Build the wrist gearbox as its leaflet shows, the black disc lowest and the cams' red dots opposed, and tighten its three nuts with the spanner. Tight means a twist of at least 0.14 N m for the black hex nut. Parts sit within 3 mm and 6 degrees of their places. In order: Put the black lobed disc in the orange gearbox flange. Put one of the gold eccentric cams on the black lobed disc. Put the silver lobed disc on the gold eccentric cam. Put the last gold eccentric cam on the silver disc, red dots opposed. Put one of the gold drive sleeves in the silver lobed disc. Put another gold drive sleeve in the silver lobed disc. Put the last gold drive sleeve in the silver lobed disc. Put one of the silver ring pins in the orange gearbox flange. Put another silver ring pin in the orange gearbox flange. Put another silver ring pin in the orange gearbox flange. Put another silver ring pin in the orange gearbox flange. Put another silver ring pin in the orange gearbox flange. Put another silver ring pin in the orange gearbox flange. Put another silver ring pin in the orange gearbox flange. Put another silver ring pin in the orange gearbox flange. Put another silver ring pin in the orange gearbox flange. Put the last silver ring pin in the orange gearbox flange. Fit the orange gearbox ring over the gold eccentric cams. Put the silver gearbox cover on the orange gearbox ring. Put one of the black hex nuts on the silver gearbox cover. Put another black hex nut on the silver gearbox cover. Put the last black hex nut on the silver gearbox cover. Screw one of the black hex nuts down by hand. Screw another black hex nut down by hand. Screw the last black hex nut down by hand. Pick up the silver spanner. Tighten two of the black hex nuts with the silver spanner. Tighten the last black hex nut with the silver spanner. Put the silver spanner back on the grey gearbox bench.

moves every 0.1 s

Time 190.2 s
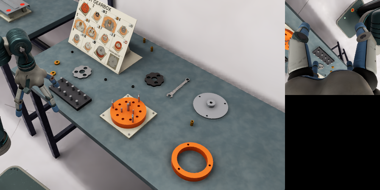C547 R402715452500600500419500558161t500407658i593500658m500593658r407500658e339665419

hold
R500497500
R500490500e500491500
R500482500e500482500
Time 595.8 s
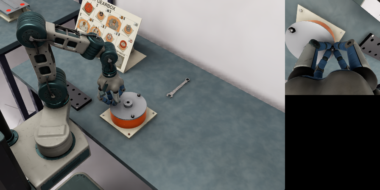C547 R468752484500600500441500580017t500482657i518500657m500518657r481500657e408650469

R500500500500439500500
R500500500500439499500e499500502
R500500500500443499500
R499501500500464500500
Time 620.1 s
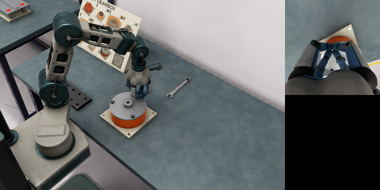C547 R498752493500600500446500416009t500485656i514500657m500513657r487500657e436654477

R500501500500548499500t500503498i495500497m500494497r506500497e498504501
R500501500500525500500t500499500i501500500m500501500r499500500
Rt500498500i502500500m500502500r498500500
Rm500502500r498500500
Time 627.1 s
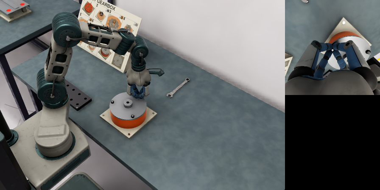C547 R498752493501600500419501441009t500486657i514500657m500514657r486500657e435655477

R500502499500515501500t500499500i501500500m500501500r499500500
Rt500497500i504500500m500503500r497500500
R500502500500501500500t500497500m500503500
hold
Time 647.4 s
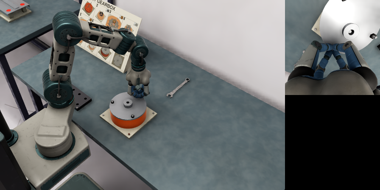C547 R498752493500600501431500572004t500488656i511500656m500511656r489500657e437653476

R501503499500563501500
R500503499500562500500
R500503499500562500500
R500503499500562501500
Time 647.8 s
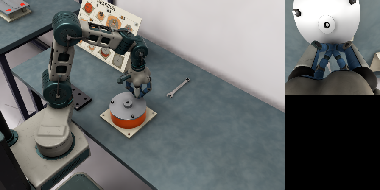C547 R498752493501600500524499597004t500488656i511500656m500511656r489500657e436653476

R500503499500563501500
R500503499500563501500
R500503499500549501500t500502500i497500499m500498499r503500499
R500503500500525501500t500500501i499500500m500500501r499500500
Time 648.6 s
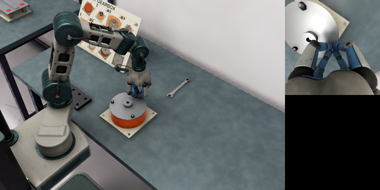C547 R498753493500600500585500552012t500484656i515500656m500515657r486500656e437654476

Rr498500500
Rt500501500i501500500
Rt500501500r498500501
R500501500r498500501
Ri501500500
Ri501500500
hold
R500499500r497500501
R500491500
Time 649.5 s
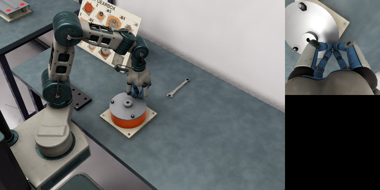C547 R498753493500600500586500552012t500484656i516500656m500515657r485500656e436653476

R501481501500499500500t500497501i504500501m500505500r494500501
R506477504500496500500t500495501
R513480508500493500500i504500501m500505500r497500500
R523492514500487500500e519508508
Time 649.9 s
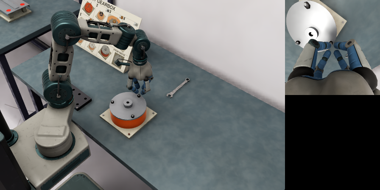C547 R500744495500600500583500556021t500480657i520500657m500520657r479500657e436653476

R533504520500480500500i502500500
R539513526500476500500t500499500
R544516528500474500500i501500500
R545516528500473500500
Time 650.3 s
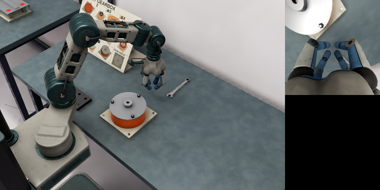C547 R516748505499600500560501580023t500479657i521500657m500521657r479500657e452659482

R544515529501472499500
R545516529501472499500
R544516528501473499500
R542515527501475499500
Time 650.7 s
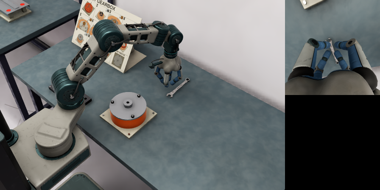C547 R535754517499600499523501597024t500479657i521500657m500521657r479500657e472671488

R537513524501477499500
R528510518501482499500
R519506512501488499500
R510502506
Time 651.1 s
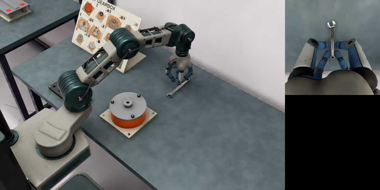C547 R547759525499600499497501600024t500479657i521500657m500521657r479500657e485681492

hold
hold
R500500500
hold
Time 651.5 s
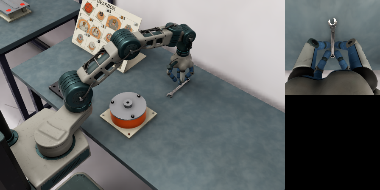C547 R548759525500600500496500600024t500479657i521500657m500521657r479500657e485682492

R500505500
R500514500
R500521501e501510504
R500522501
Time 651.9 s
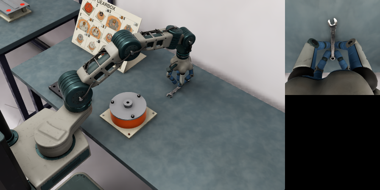C547 R548764525500600500496500600024t500479657i521500657m500521657r479500657e486684492

R499519501
R500516500
R500512500t500504500i496500500m500496500r504500500
R500506500
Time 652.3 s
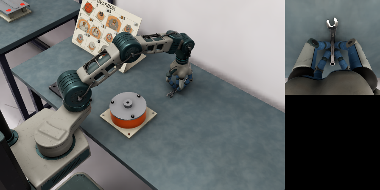C547 R548771526500600500496500600023t500479657i521500657m500520657r480500657e487687493

Rt500504500i496500500r504500500
Rt500504500i495500500m500496500r504500500
Rt500504500r504500500
Rt500504500i495500500m500496500r505500500
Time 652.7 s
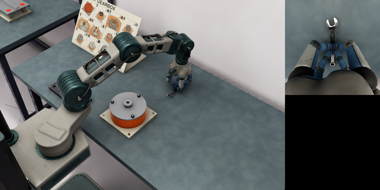C547 R548771526500600500496500600012t500485657i516500658m500516657r484500657e487687493

Rt500504500i495500500m500496500r505500500
Ri494500500m500496500r505500500
Rt500499500i494500499m500501500r506500500
Rt500502499i496500498m500498499r503500499
Rt500510495i485500491m500486493r514500492
Rt500518490i473500483m500474485r525500483
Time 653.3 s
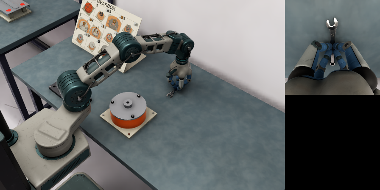C547 R548771526500600500496500600010t500486658i514500659m500515658r487500659e486687493

Rt500523486i466500476m500467478r533500476
Ri466500476
Rr532500477
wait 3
R500498500
R500492500
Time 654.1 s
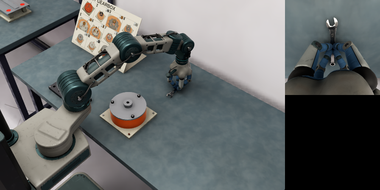C547 R548771526500600500496500600008t500487658i514500658m500514658r488500658e486687493

R500483499
R499476498
R495476491500503500500
R490480481500508500500
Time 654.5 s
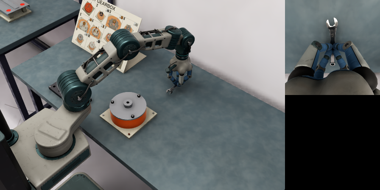C547 R547762523500600500499500600008t500487658i514500658m500514658r488500658e484682492

R484482469500513500500
R480482459500517500500
R477482453500519501500
R476482451499520501500
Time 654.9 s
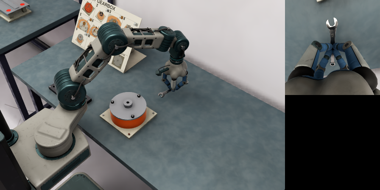C547 R538754506501600501524499597008t500487657i514500658m500514658r488500658e474670484

R476482451499521501500e469479481
R475483451499521501500
R474485450499521501500
R475487449500521501500
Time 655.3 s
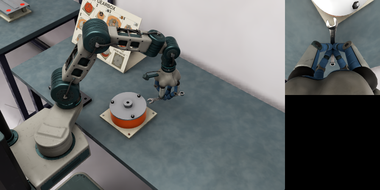C547 R527748485501600501552499585008t500487657i514500658m500514658r488500658e461661475

R476488451500520501500
R477490453499519501500
R480495459499517501500
R485502468499513501500
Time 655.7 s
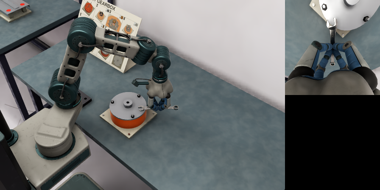C547 R518745466501600501572499569008t500487657i514500658m500514658r488500658e451655469

R490510480499509501500
R495516491
R499514497
R500507499500500500500
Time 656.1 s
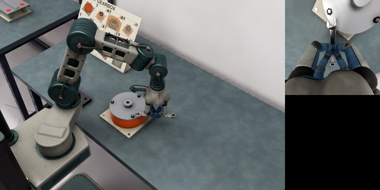C547 R516750463500600500576500565008t500487657i514500658m500514658r488500658e451655467

hold
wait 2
R500500500
R498500501500498500500
R496500502500495500500
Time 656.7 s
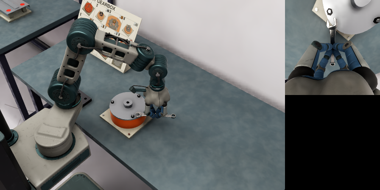C547 R516750463500600500575500566008t500487657i514500658m500514658r488500658e450655467

R496500503500494500500
R497501503500496500500
R498502502500497500500
R499502501
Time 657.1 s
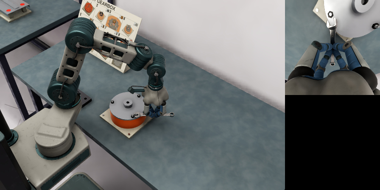C547 R515751464500600500571500570008t500487657i514500658m500514658r488500658e449655468

R500502500
R500502500
R500503500
R500503500
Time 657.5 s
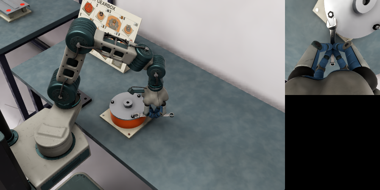C547 R514752464500600500570500571008t500487657i514500658m500514658r488500658e450655468

R500502500
hold
R500500500
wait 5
R499499500
R498499500
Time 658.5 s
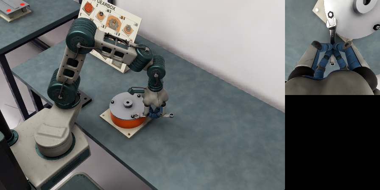C547 R514752464500600500570500571008t500487657i514500658m500514658r488500658e450655468

R496498499
R495498499
R493499498
R492500497
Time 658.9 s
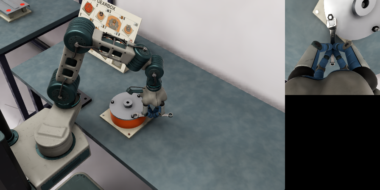C547 R513752464501600500571499571008t500487657i514500658m500514658r488500658e448654468

R492500497
R500499500500500500500
R500500500500499501500
hold
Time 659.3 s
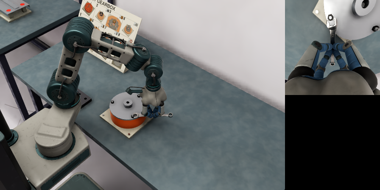C547 R513752464501600501571499570008t500487657i514500658m500513658r488500658e448654468

hold
hold
hold
hold
R499500497499503501500
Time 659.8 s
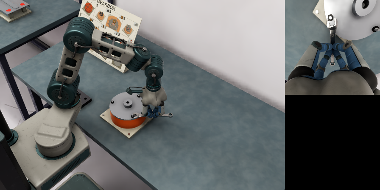C547 R513752464501600501571499571008t500487657i514500658m500513658r488500658e448654468

R499500494499507501500
R498500492500509501500
R498499492500509500500
R498500492500509500500
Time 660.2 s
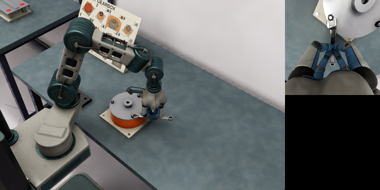C547 R513752461500600500579500562008t500487657i514500658m500513658r488500658e448654467

R497500491500510500500
R497500491500510501500
R497500492500509501500
hold
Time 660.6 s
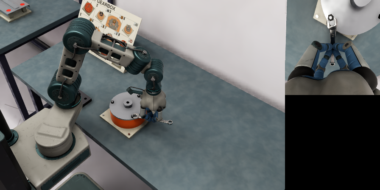C547 R513752458500600500587499550008t500487657i514500658m500513658r488500658e448654466

R497499497500502500500
hold
hold
hold
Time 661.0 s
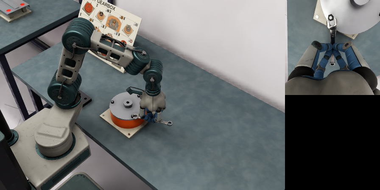C547 R512752458501600500588499548007t500487657i514500658m500513658r488500658e448654466

R498500499500500501500
R497500496500504501500
R496500494500507501500
R495500492500509501500
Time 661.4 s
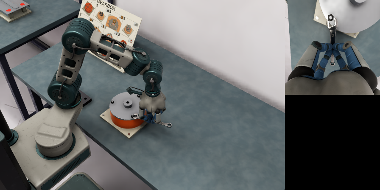C547 R512752456501600500591499541008t500487657i514500658m500513658r488500658e448654466

R495500492500509501500
R495500493500509501500
R494500493500509501500
R494500493500508501500
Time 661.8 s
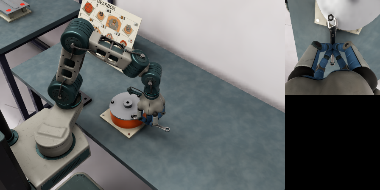C547 R511752453501600500596499527007t500487657i514500658m500513658r488500658e447653465

R495500494500507501500
hold
hold
hold
R497500499500500501500
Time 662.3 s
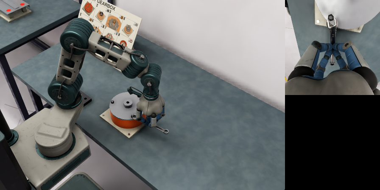C547 R510752452501600500598499522007t500487657i514500658m500513658r488500658e447653464

R495500496500504501500
R494500495500507501500
R493500493500509501500
R493500493500509501500
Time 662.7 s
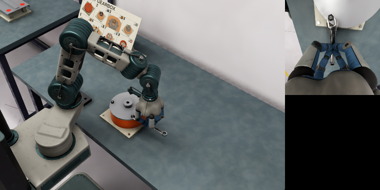C547 R509752451501600500599499514007t500487657i514500658m500513658r488500658e446653464

R493500494500508501500
R493500495500508501500
R493500495500508501500
R493499495500507500500
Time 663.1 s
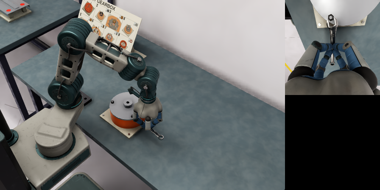C547 R507752448501600500600499498007t500487657i514500658m500513658r488500658e445653464

hold
hold
hold
R496500500500500501500
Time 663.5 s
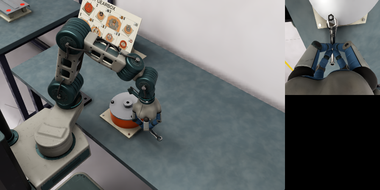C547 R506752447501600500600499494007t500487657i514500658m500513658r488500658e444652464

R494500498500504501500
R492500496500507501500
R492500496500508501500
R491500496500508501500
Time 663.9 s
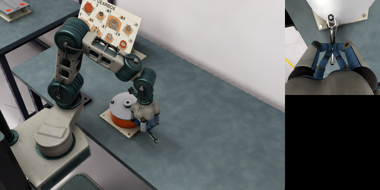C547 R504752446501600500598499482007t500487657i514500658m500513658r488500658e443652464

R490500496500509501500
R490500496500509501500
R491500497500508502500
R492500498500506502500
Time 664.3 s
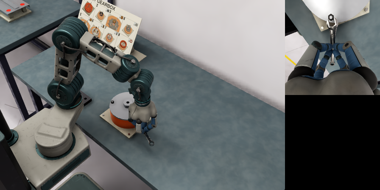C547 R502752444501600500595499468007t500487657i514500658m500513658r488500658e441652464

hold
hold
hold
R496501500501500501500
R493501499501504501500
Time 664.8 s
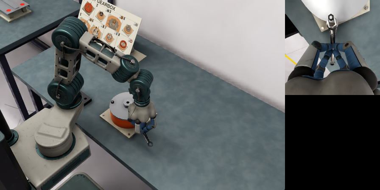C547 R501752444501600500594499466007t500487657i514500658m500513658r488500658e441652464

R491500498500507501500
R490500498500508501500
R490500498500508501500
R490500499500508501500
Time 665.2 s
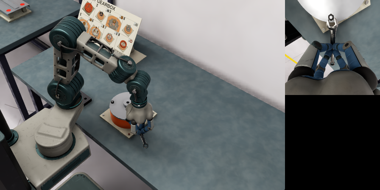C547 R499752442501600500589499453007t500487657i514500658m500513658r488500658e439651464

R490500499500508501500
R489500499500508501500
R491500500501506501500
hold
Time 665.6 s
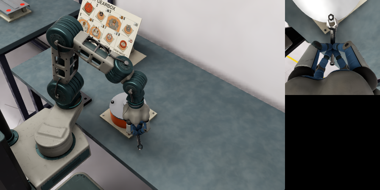C547 R496752441501600500582499442007t500487657i514500658m500513658r488500658e436651464

hold
R497500501
hold
R496500501500499501500
R494500501500502501500
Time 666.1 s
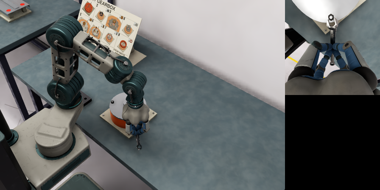C547 R496752441501600500581499441007t500487657i514500658m500513658r488500658e436651464

R492500501500505501500
R490500500501507501500
R490500500501507501500
R489500501500508501500
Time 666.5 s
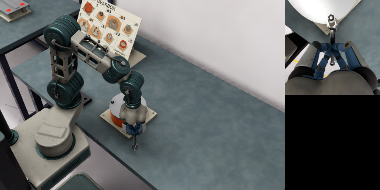C547 R493752441501600500573499432007t500487657i514500658m500513658r488500658e434650465

R489500501500508501500
R490499502500507501500
R490500502501507501500
R492500502501504501500
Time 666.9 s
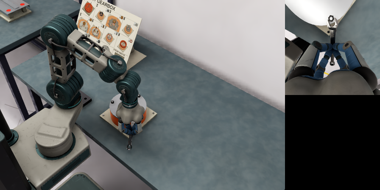C547 R490752442501600499565499424007t500487657i514500658m500513658r488500658e432650466

hold
hold
hold
R497500503500497502500
R497500505500496502500
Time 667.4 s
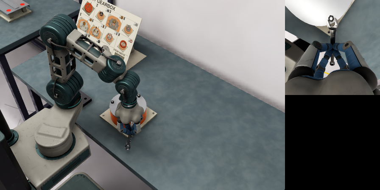C547 R490752442501600499562499421007t500487657i514500658m500513658r488500658e431650466

R497500506501496502500
R497500508501495502500
R497500509
R497501509501495502500
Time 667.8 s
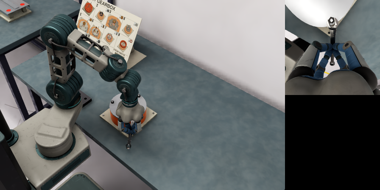C547 R490752443500600499564499423007t500487657i514500658m500513658r488500658e431650466

hold
hold
hold
R492500503501504501500
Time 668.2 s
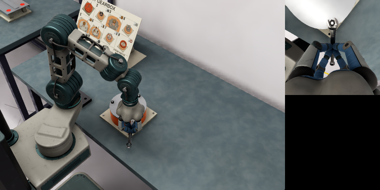C547 R490752444500600499565500424007t500487657i514500658m500513658r488500658e432650466

R487500504501511501500
R485500504500514501500
R486500505500514502500
R486500505501514502500
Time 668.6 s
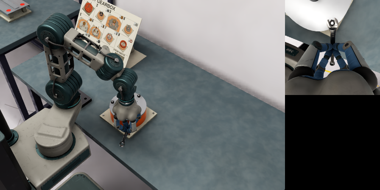C547 R486752445500600499547499412007t500487657i514500658m500513658r488500658e428650468

R486500506501514501500
R486500506501514501500
R487500506501513502500
R490500505501508502500
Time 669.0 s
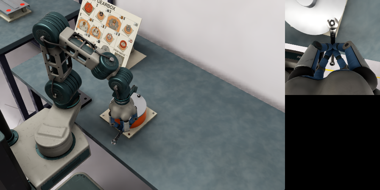C547 R482752446500600500526500404007t500487657i514500658m500513658r488500658e424650469

hold
hold
hold
R497500501501496501500
